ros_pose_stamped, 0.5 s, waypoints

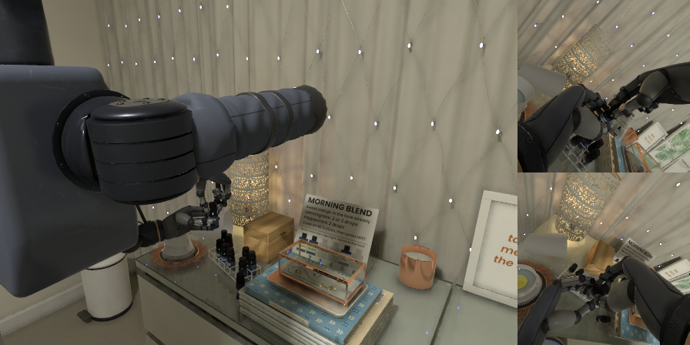R 447 41 207, 0 0 -100, 97 -23 0, 18, tips 15 28 125, 24 60 126, 6 62 125, -10 40 66, -21 39 59. L 445 43 175, 44 -90 1, -90 -44 -7, 18, tips 15 -29 124, 22 -62 126, 4 -62 125, -12 -60 122, -27 -59 110. Base. Camera -145 -527 545, 78 55 -28, 57 -82 -1
right_pose: {position: {x: 0.4466, y: 0.0406, z: 0.2070}, orientation: {x: 0.783, y: 0.622, z: -0.001, w: 0.002}}
right_gripper: {position: 0.0179}
right_thumb: {thumb_x: 0.0153, thumb_y: 0.0278, thumb_z: 0.1246}
right_index: {index_x: 0.0243, index_y: 0.0596, index_z: 0.1261}
right_middle: {middle_x: 0.0061, middle_y: 0.0619, middle_z: 0.1251}
right_ring: {ring_x: -0.0097, ring_y: 0.0400, ring_z: 0.0657}
right_little: {little_x: -0.0210, little_y: 0.0387, little_z: 0.0593}
left_pose: {position: {x: 0.4452, y: 0.0432, z: 0.1746}, orientation: {x: 0.581, y: -0.394, z: 0.617, w: 0.355}}
left_gripper: {position: 0.0183}
left_thumb: {thumb_x: 0.0152, thumb_y: -0.0291, thumb_z: 0.1245}
left_index: {index_x: 0.0218, index_y: -0.0624, index_z: 0.1258}
left_middle: {middle_x: 0.0042, middle_y: -0.0623, middle_z: 0.1252}
left_ring: {ring_x: -0.0119, ring_y: -0.0603, ring_z: 0.1216}
left_little: {little_x: -0.0274, little_y: -0.0592, little_z: 0.1096}
base: {forward: 0.0000, left: 0.0000, turn_left: 0.000}

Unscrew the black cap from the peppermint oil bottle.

right_pose: {position: {x: 0.4460, y: 0.0402, z: 0.2068}, orientation: {x: 0.783, y: 0.622, z: -0.002, w: 0.002}}
right_gripper: {position: 0.0003}
right_thumb: {thumb_x: 0.0164, thumb_y: 0.0449, thumb_z: 0.1196}
right_index: {index_x: 0.0227, index_y: 0.0528, index_z: 0.1227}
right_middle: {middle_x: 0.0062, middle_y: 0.0525, middle_z: 0.1215}
right_ring: {ring_x: -0.0097, ring_y: 0.0405, ring_z: 0.0610}
right_little: {little_x: -0.0201, little_y: 0.0393, little_z: 0.0547}
left_pose: {position: {x: 0.4455, y: 0.0429, z: 0.1748}, orientation: {x: 0.581, y: -0.394, z: 0.617, w: 0.355}}
left_gripper: {position: 0.0033}
left_thumb: {thumb_x: 0.0152, thumb_y: -0.0441, thumb_z: 0.1205}
left_index: {index_x: 0.0208, index_y: -0.0545, index_z: 0.1238}
left_middle: {middle_x: 0.0042, middle_y: -0.0603, middle_z: 0.1242}
left_ring: {ring_x: -0.0119, ring_y: -0.0572, ring_z: 0.1205}
left_little: {little_x: -0.0274, little_y: -0.0591, little_z: 0.1096}
